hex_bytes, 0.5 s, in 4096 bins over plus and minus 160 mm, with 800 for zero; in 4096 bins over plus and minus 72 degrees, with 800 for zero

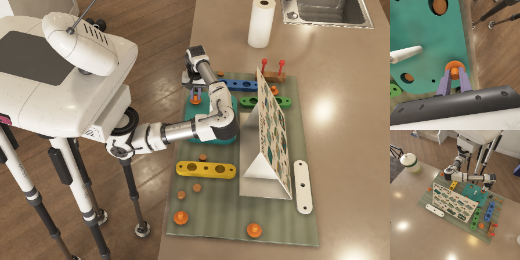R 13 1148 1180, 0 100 0, -100 0 8, 19. Base. Camera 1226, 1 76 65, 100 -1 0

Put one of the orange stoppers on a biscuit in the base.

7DA7F98418008007F2DF6800800800
